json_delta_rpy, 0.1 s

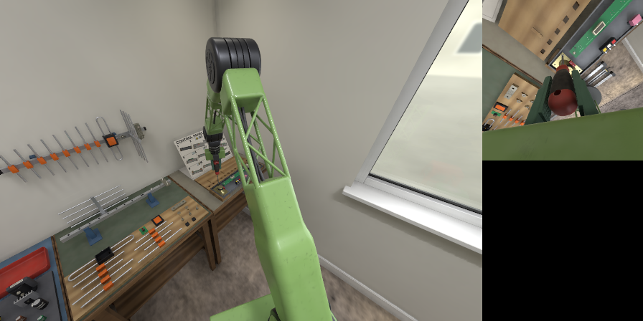R 829 92 156, 0 -1 -100, -1 -100 1, 32. Base. Camera 25 170 760, 79 -23 -56, -28 -96 0

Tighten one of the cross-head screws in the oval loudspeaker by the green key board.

{"arm": {"position": {"x": 0.0, "y": 0.0, "z": 2.5}, "grip": 0.00}}
